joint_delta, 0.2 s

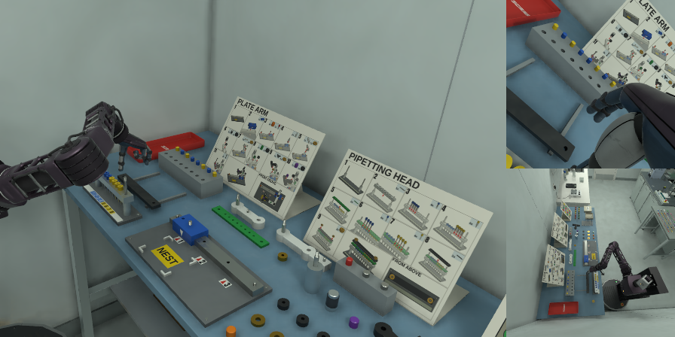R joints 144 57 -122 125 87 -71 67, 447 -191 159, 0 0 -100, 100 -4 0, 71, tips 12 -3 105, 20 81 106, 6 79 107, -8 35 52, -18 34 46. Torso joints 531. Base. Camera -198 -1293 800, 65 61 -45, 71 -70 7

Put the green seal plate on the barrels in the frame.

R492543476416497517381510t500494499i500508498m500511499r500500502l500500501 T501 B500500500
